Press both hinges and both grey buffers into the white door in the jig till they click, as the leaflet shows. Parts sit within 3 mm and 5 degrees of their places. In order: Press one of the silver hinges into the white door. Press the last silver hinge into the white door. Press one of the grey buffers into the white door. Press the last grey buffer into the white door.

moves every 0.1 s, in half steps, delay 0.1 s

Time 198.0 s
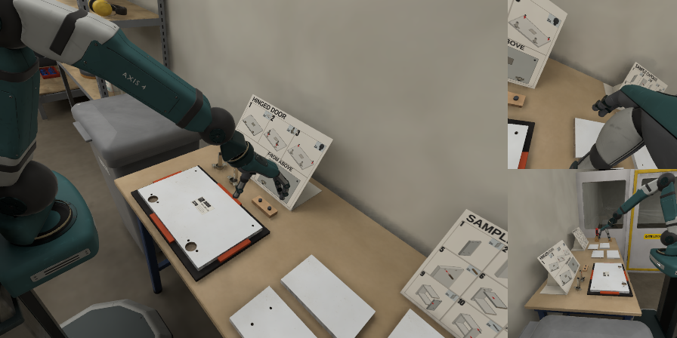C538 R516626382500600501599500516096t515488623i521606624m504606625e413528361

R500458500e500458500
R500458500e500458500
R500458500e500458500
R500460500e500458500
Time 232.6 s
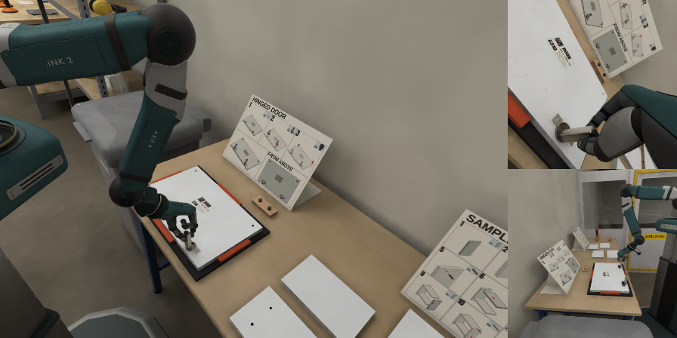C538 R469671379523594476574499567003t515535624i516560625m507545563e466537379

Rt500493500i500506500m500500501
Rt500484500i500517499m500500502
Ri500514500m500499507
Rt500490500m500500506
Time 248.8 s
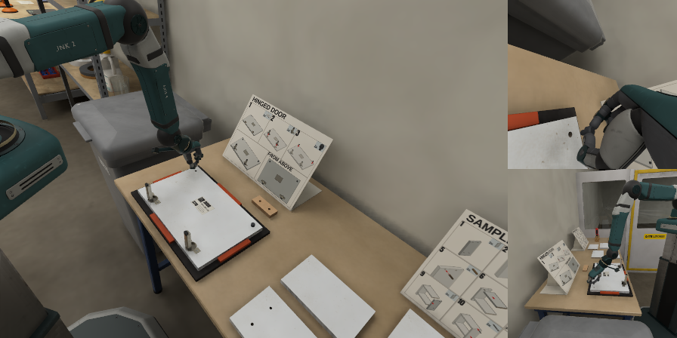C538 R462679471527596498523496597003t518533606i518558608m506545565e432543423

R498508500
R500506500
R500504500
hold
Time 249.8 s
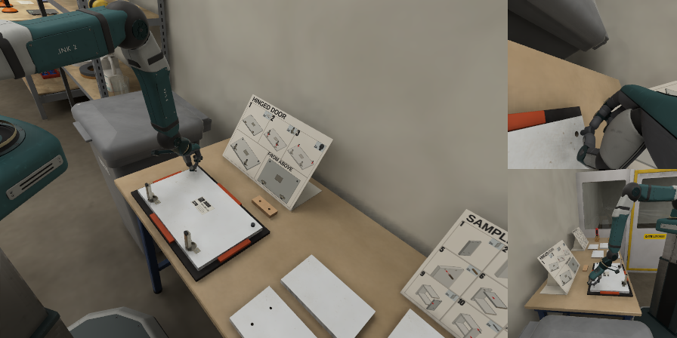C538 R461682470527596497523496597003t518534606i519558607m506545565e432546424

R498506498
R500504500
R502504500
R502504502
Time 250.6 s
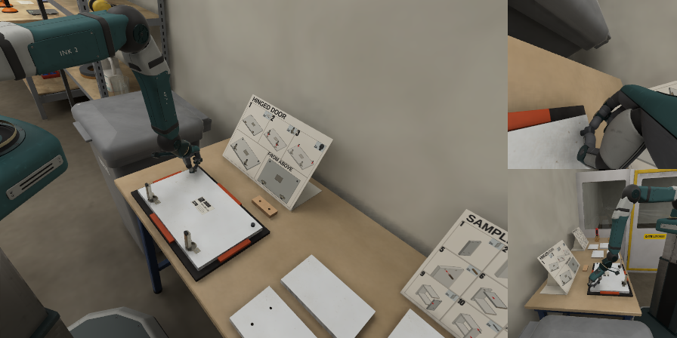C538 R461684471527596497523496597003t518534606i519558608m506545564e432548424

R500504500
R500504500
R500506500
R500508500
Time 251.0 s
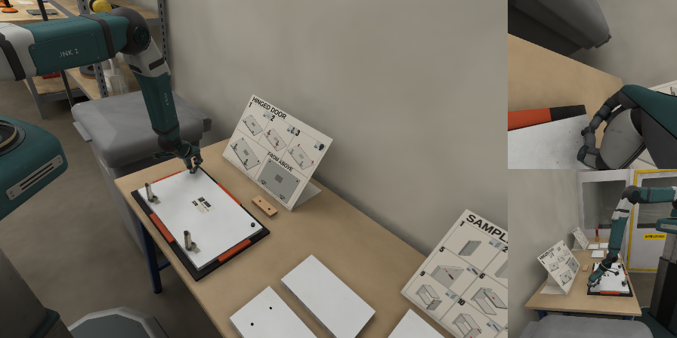C538 R462685471527596497523496597003t518534606i519558608m506545564e432549424

R500510500
R500510498
R498508498
R498508498t500503499
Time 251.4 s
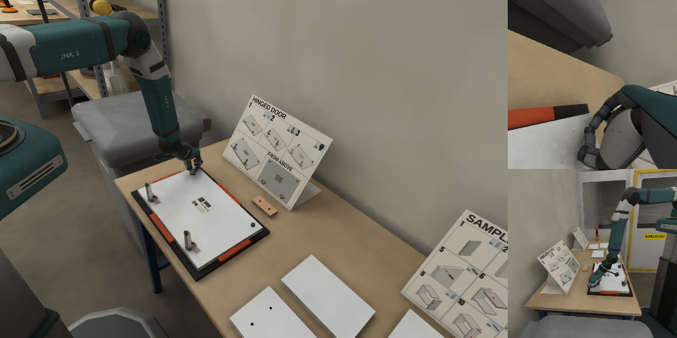C538 R462687471527596497523496597003t518534606i519558608m506545564e432551424

R500500500t500504498i501494497
Rm500500499
hold
hold
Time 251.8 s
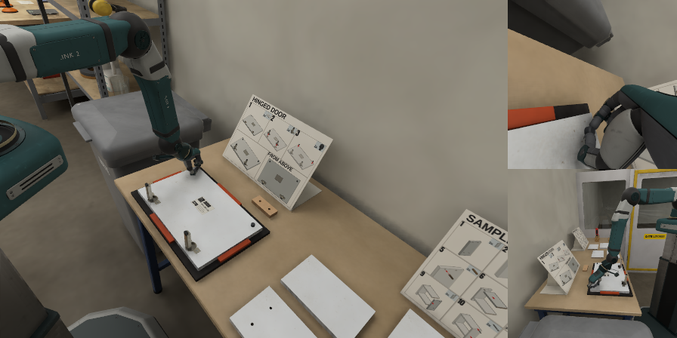C538 R462687471527596497523496597003t517534606i518558608m506545563e432551424

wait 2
R498498498t500503499i501495498
R498492498t500501499i500498499
R498462498t500499500i500501500
R499428496i500500499
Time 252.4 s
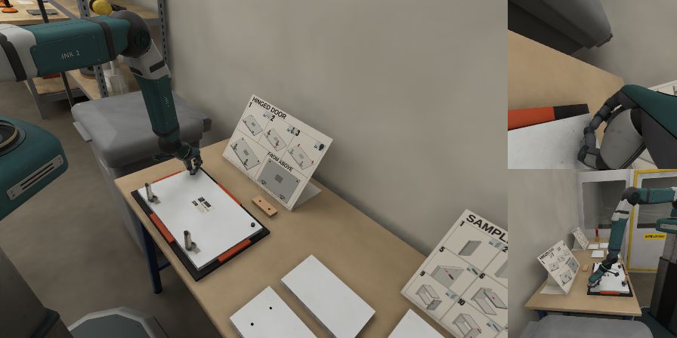C538 R461686471527596497523496597003t517534606i518558608m506545563e432550424

R495412489t500495501i499506500m500500502
R492414485t500494500i499507500m500499506
R490416482t499485502i498518500m500498507
R488416482t499493502i499506500m500499507
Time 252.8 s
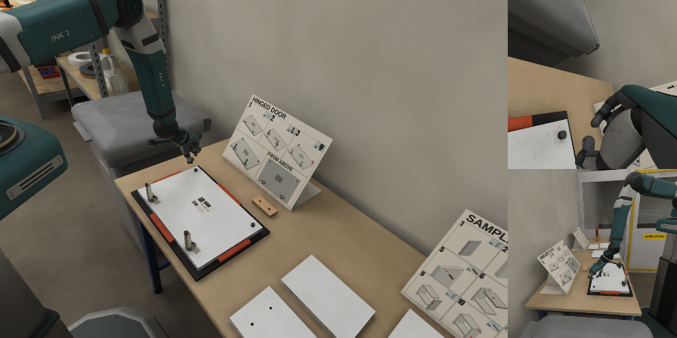C538 R460668468527596498523496597011t517528606i518564608m506544567e431534422

R489416480t498488503i498513502m500500505
R490422482t499488510i499516515m500500504
R495452489t500479515i499530516m500500502
R499482496t501474512
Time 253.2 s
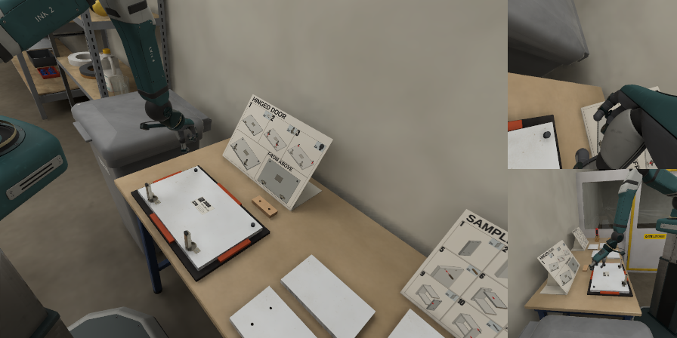C538 R458651465527596498523496597037t516512615i515585619m506543573e428517417

Rt501479505
Rt499489500i500505499
Ri500503499
hold
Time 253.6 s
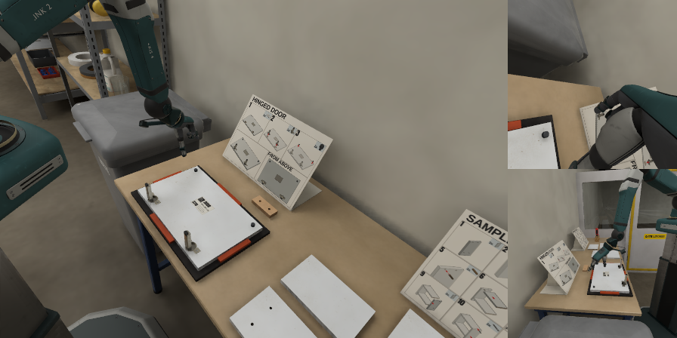C538 R457650464527596497523496597071t516489623i515605624m506543574e427515416

hold
Rt500499500
hold
hold
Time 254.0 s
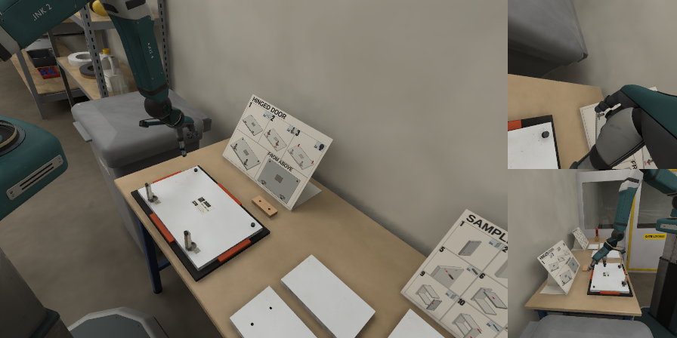C538 R458650464527596497523496597072t515488623i515606623m506543574e427515416

hold
hold
hold
hold
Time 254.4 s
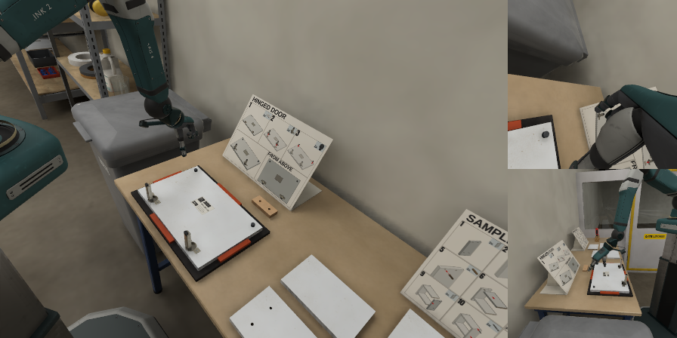C538 R458650464527596497523496597072t515487623i515606623m506543574e427515416

done
